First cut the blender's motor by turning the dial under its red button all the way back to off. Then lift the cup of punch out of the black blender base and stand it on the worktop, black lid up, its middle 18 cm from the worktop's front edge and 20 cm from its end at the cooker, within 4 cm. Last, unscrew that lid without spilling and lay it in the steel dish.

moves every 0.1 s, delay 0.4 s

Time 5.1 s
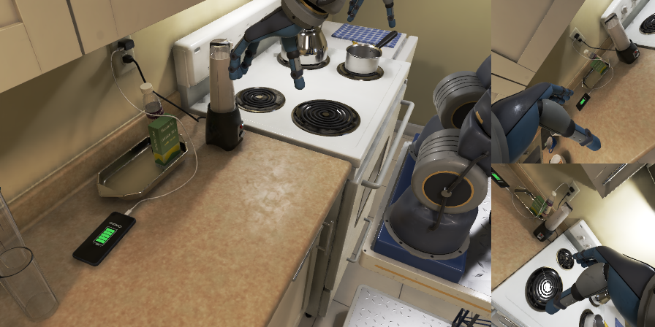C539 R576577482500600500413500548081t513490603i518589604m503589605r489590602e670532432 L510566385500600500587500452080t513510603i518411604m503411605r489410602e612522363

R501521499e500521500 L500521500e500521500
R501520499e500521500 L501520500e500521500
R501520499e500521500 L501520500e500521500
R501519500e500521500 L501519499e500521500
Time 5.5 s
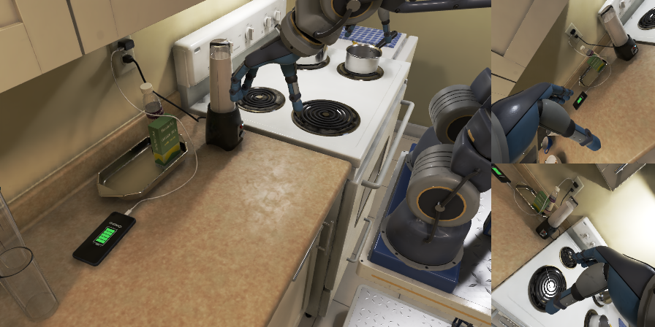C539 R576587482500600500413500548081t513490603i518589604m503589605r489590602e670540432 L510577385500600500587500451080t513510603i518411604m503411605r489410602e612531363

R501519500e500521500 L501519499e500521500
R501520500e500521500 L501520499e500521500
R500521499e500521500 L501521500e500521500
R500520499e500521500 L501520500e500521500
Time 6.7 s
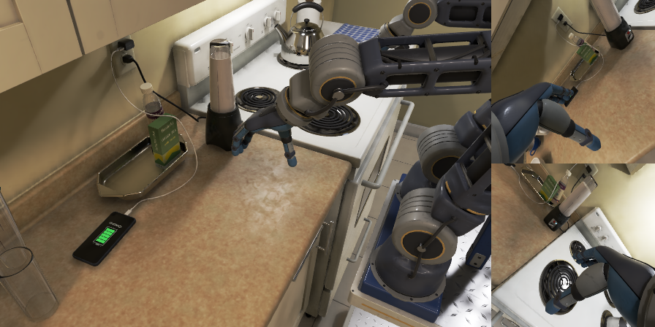C539 R576615482500600500413500548081t513490603i518589604m503589605r489590602e670568432 L510604385500600500587500451080t513510603i518411604m503411605r489410602e612559363

R500505499 L501504500
hold
hold
hold
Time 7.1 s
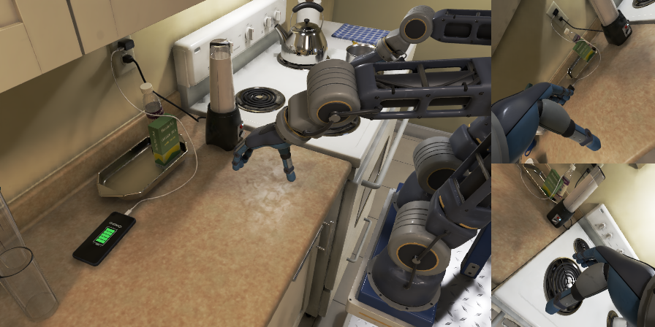C539 R576623482500600500413500549081t513490603i518589604m503589605r489590602e670577432 L510613385500600500587500452080t513510603i518411604m503411605r489410602e612568363

hold
hold
R488499493495500504500t500511501i500488501m500488500r500488500 L502498505500506500500
R475497486490500509500 L503496510500513500500
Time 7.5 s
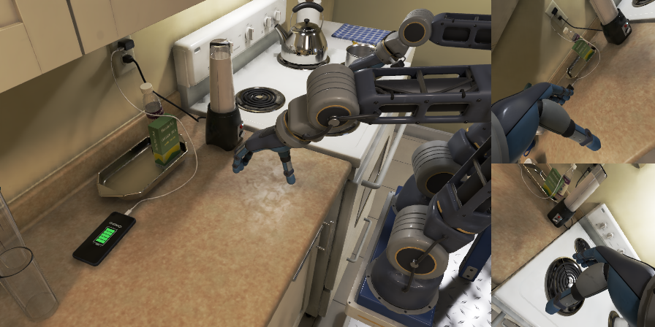C539 R576624482500600500413500548081t513490603i518589604m503589605r489590602e670579432 L510614385500600500587500451080t513510603i518411604m503411605r489410602e612570363

R464494481486501513500t500512501i500487500m500488500r500489500 L504495513500519500500
R457491479483503516500t500511500i500490500m500488500r500489500 L505493514500522500500
R453489480480506517500t500512500i500488500m500488500r500488500 L505492513500524500500
R452488482479508518500t500511500i500488500m500488500r500489500 L504492512501525500500
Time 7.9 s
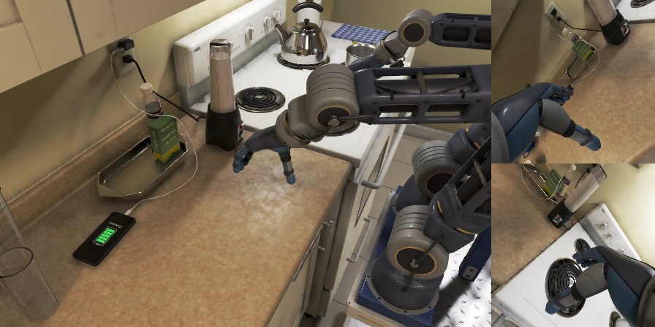C539 R574624481498600497413500548081t513491604i518587605m503588605r489588602e670579433 L510613386500600500586500449080t513510603i518411604m503411605r489410602e612570363

R453487487478510518500t500511500i500488500m500488500r500488500 L504493512501525500500
R454487492478513517500t500510500i500490500m500488500r500488500 L504494512500524500500
R457488498478516516500t500510500i500495500m500495500r500495500 L505494513500524500500
R460490503478518514500t500503500i500496500m500495500r500495500 L504494513500524500500
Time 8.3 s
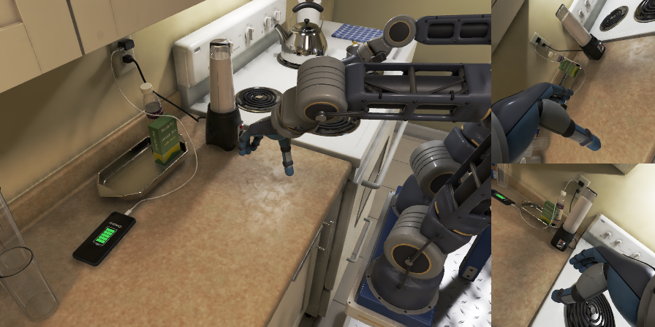C539 R555621472476593474416493553051t513507605i518570606m503571605r490572602e664575440 L512611391500600500565500424080t513510603i518411604m503411605r489410602e607569360

R463494509478520512500t500504500m500498500 L504493514500524500500
R466499514478522510500t500504499i500495499m500497499 L504493514500523500500
R471505517479523507500t500501500i500499500m500499500 L505493513500518500500
R476509517480523505500t500501500 L504494511500513500500
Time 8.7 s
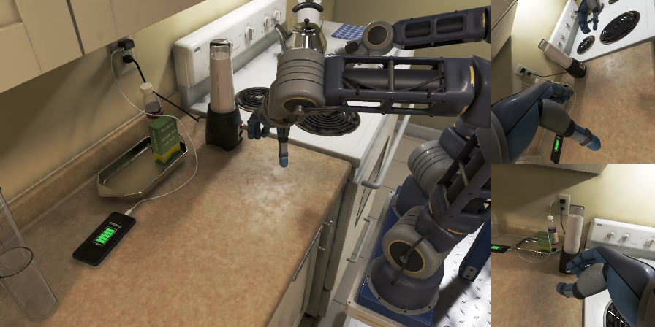C539 R533615468447571454429494571026t513519605i518558606m503558606r490558602e653572446 L513608397500600500533500406080t513510603i518411604m503411605r489410602e599568361

R484510513484519503500 L503496506500507499500
R491510509489514501500
R494509508491511500500 L502499499501500500500
R495509508492511500500
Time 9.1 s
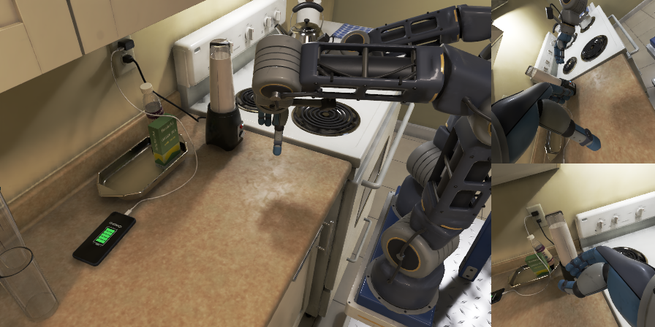C539 R517613473424546455455512589019t513523604i518554605m503555605r490556602e640568448 L515605403500600500501500400080t513510603i518411604m503411605r489410602e592567367

R496509506493509500500 L501500500500500500500
R498507504495507500500
R500506502496505499500e491500490
R501506502497505499500e491500489 L501499499
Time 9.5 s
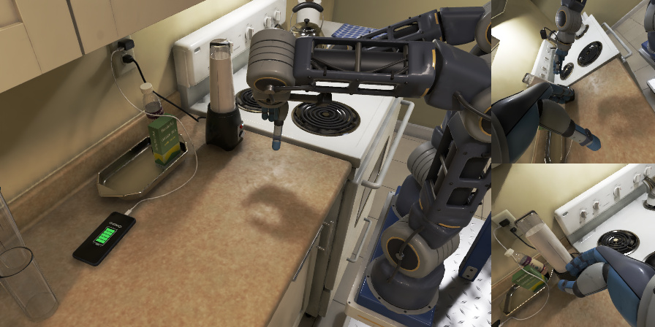C539 R511618479413537466476530593020t513523605i518555606m503555606r490556602e630567443 L515604405500600500494500400080t513510603i518411604m503411605r489410602e590567369

R500506503497505499500e491500491
R500506502496504499500e491500493
R500505502496504499500e492501493
R500505502497504500500e492501493
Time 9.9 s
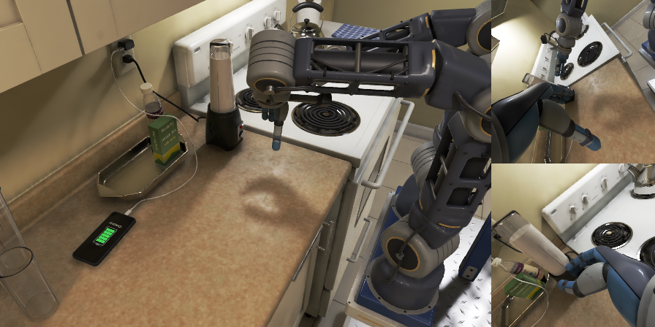C539 R510621481410534473487538592020t513523605i518555606m503555606r490556602e625566439 L515605405500600500494500400080t513510603i518411604m503411605r489410602e590567369

R500506502497504500500e492501494
R501505502497505499500e492500494
R501505502497505499500e492500493
R501506502496505499500
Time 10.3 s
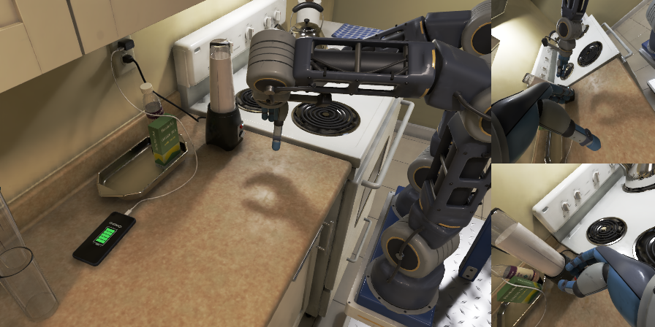C539 R509624482409534477494543590020t513523605i518555606m503555606r490556602e621566435 L515605405500600500494500400080t513510603i518411604m503411605r489410602e590567369

R501510502495506499500
R501512501494507498500
R502513502494508497500
R502513502494508497500
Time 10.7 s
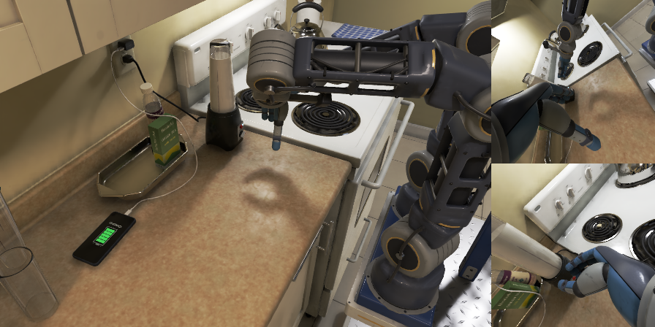C539 R509627484408534482500547588020t513523605i518555606m503555606r490556602e618567433 L515605405500600500494500400080t513510603i518411604m503411605r489410602e590567369

R502514502494508498500
R502514502493508498500
R504523500489512495500
R508536499485518493500
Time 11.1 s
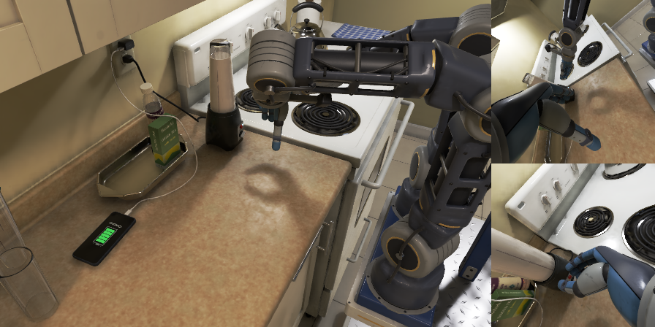C539 R509632485407535488510554583020t513523605i518555606m503555606r490556602e612568428 L515605405500600500494500400080t513510603i518411604m503411605r489410602e590567369

R509537497485519492500
R509528495487515493500
R506515496492508496500
R504504499497503498500
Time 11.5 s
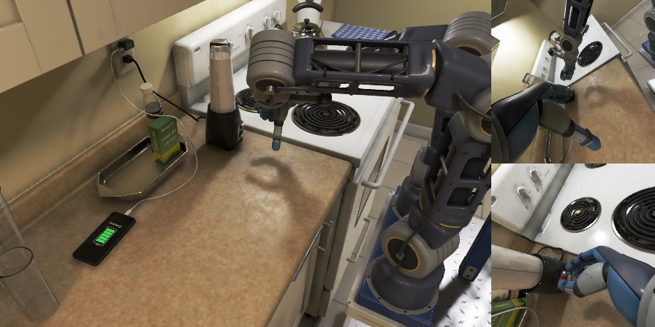C539 R510640486408539497524563574020t513523605i518555606m503555606r490556602e604570421 L515605405500600500494500400080t513510603i518411604m503411605r489410602e590567369

R502499499
hold
hold
hold
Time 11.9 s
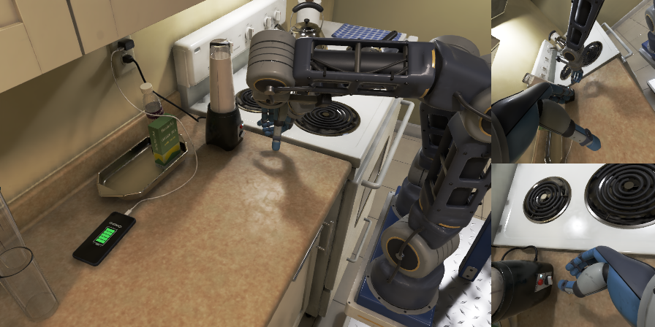C539 R513653485413548509545572553020t513523605i518555606m503555606r490556602e592577411 L515605405500600500494500400080t513510603i518411604m503411605r489410602e590567369

L502499500
R501498500 L503498499
hold
R501498499
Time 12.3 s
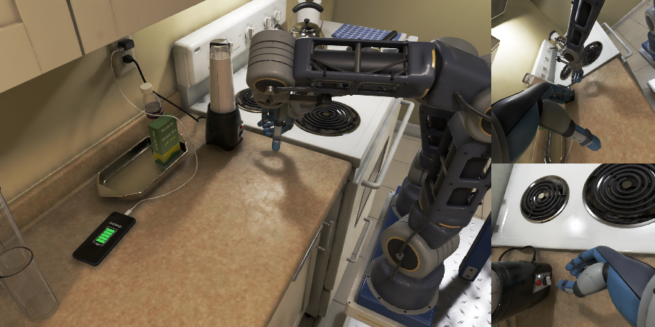C539 R513653485413549509546572553020t513523605i518555606m503555606r490556602e591577410 L515605405500600500494500400080t513510603i518411604m503411605r489410602e590567369

hold
hold
hold
hold
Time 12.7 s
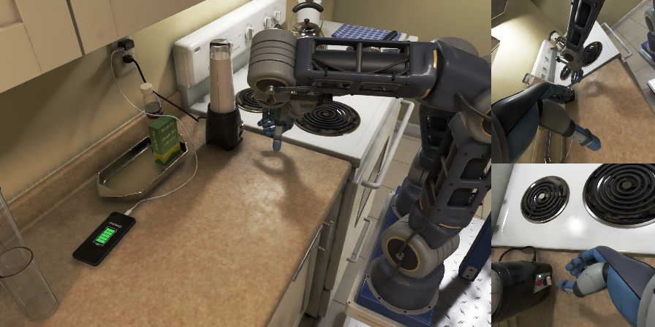C539 R513653485413549509546572553020t513523605i518555606m503555606r490556602e591577410 L516604405500600500494500400080t513510603i518411604m503411605r489410602e590567368

hold
R501500500
R496503500
R490506499
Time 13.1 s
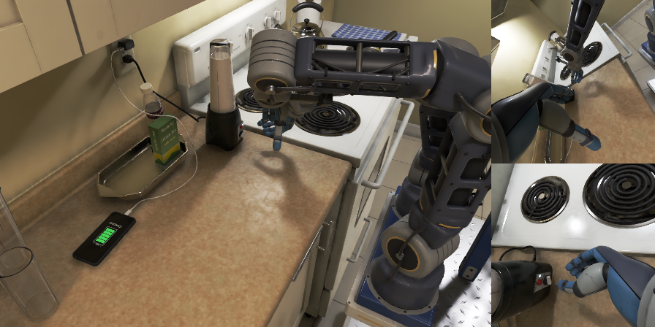C539 R513653485413549509546572553020t513523605i518555606m503555606r490556602e591577410 L516604405500600500494500400080t513510603i518411604m503411605r489410602e590567368

R486509500
R483512501500499500500
R483513501
R485511500
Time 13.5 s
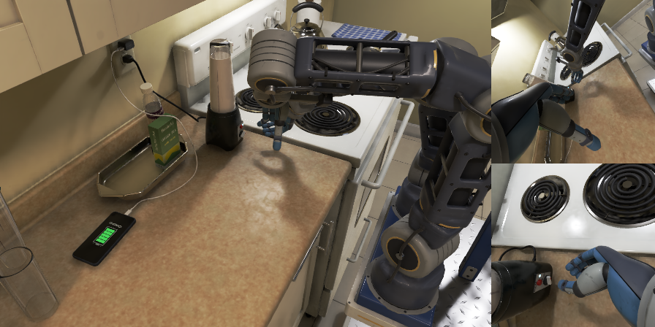C539 R512654485413549509546572553020t513523605i518555606m503555606r490556602e590577410 L516604405500600500494500400080t513510603i518411604m503411605r489410602e590567368

R488508499
R490506499
R493504499
R496502500
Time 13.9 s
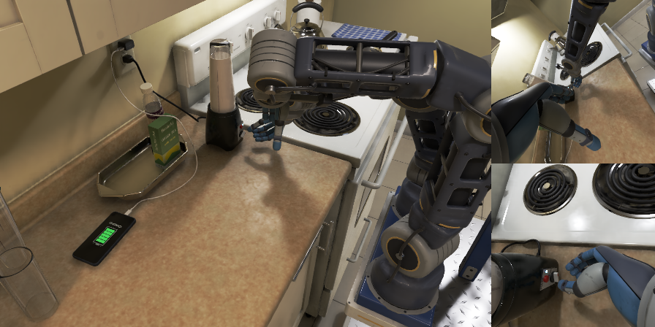C539 R505659485413549508545572553020t513523605i518555606m503555606r490556602e583580412 L516604405500600500494500400080t513510603i518411604m503411605r489410602e590567368

hold
hold
hold
Re502498503
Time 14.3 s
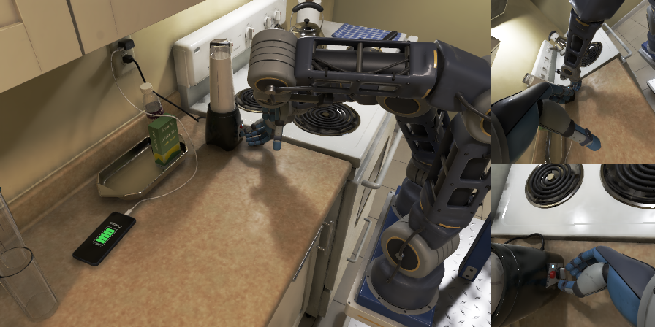C539 R500662485413549508545571553020t513523605i518555606m503555606r490556602e578583412 L516604405500600500494500400080t513510603i518411604m503411605r489410602e591567368

Re505494510
Re508491515
Re508491516
Re507492515 L501499500
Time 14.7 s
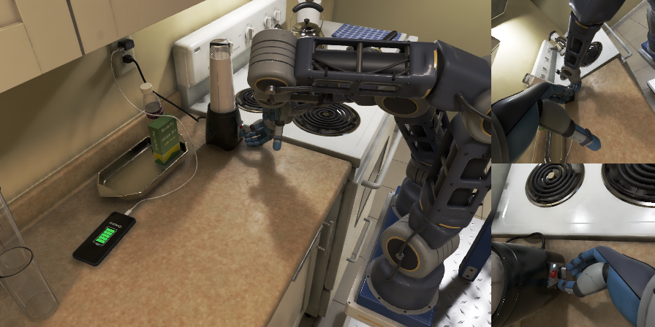C539 R499662485413549508545572553020t513523605i518555606m503555606r490556602e577584412 L516604405500600500494500400080t513510603i518411604m503411605r489410602e591567368

Re506493514
Re506494514
Re505495512
Rt500506500i500494500m500494500r500494500
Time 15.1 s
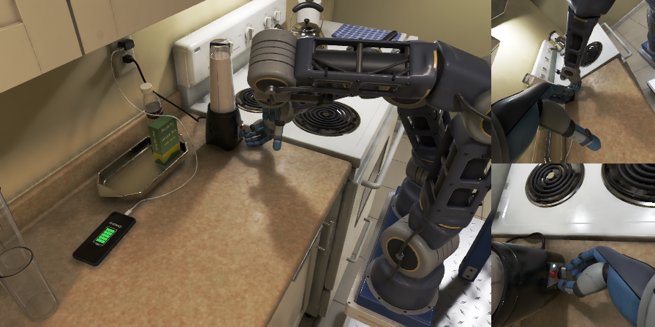C539 R499662485413549508545572553020t513523605i518555606m503555606r490556602e580580418 L516604405500600500494500400080t513510603i518411604m503411605r489410602e590567368

R500499500501500500500
Ri500494500m500494500r500494500
R501498500501500500500t500505500i500494500m500494500r500494500
R501498500501500499500t500505500i500494500m500494500r500494500
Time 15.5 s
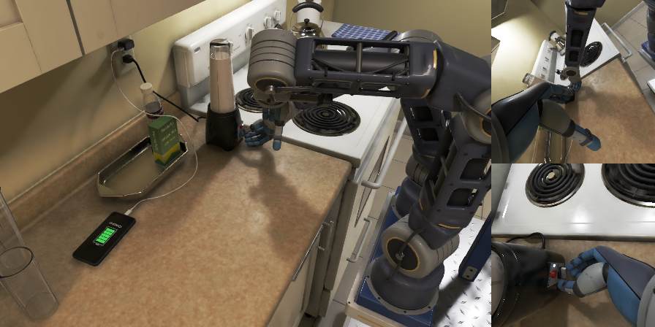C539 R499662485413549508545572553020t513523605i518555606m503555606r490556602e583578424 L516604405500600500494500400080t513510603i518411604m503411605r489410602e590567368

R501498500502500499500t500505500i500499500m500494500r500494500
R501498500502500499500t500505500i500499499m500495500r500495499
R501499500503500499500t500503499i500494498m500499499r500493499e498502496
R501500500506500497500t501508497i499489497m500498498e495505489
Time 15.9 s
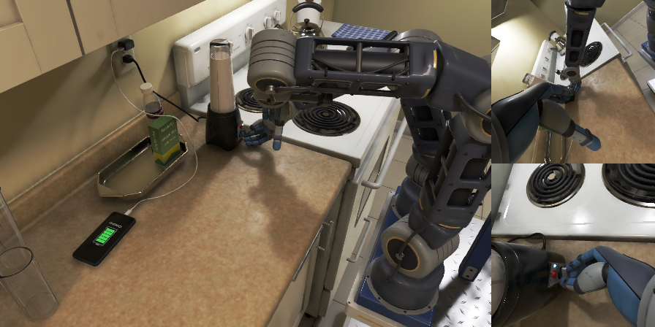C539 R499662485413549509545571554008t513529605i518550606m503549606r489549603e583578423 L516604405500600500494500400080t513510603i518411604m503411605r489410602e590567368

R501499499510500495500t501512495i499487496m500498498r500496500
R500498498514500493500t501508497i499492498m500499500
R500498498516500492500i500492497
R500498498517500491500
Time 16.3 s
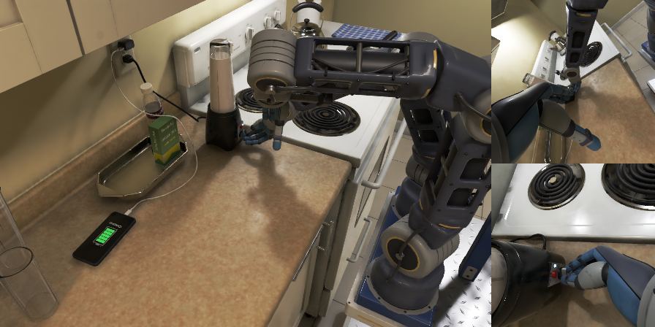C539 R499662485414550510547568556001t513533605i518549606m503542606r489542602e582579421 L516604405500600500494500400080t513510603i518411604m503411605r489410602e590567368

R500498498517500491500t501508497i500490496m500500499
R499498498518500491500t501509497m500499499
R499498498518500491500t502510496i499489496
R499498498517500491500t503511496i498489496m500498499
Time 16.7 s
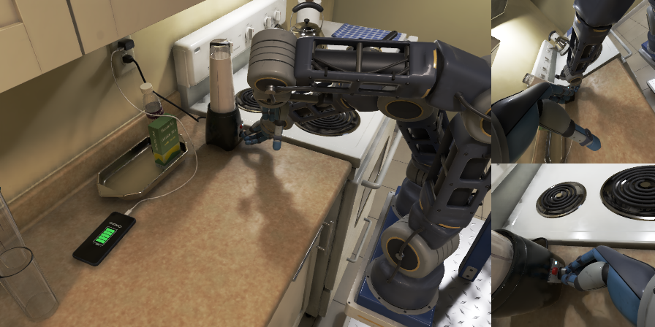C539 R499662485419556520552551568000t513534604i518548607m503542605r489538602e577586408 L516604405500600500494500400080t513510603i518411604m503411605r489410602e590567368

R499498499516500492500t503512495i498488495e490535474
R500499500512500495500t503513495i498487495e494522486
R500499500e499502499
Rm501497498e502490508
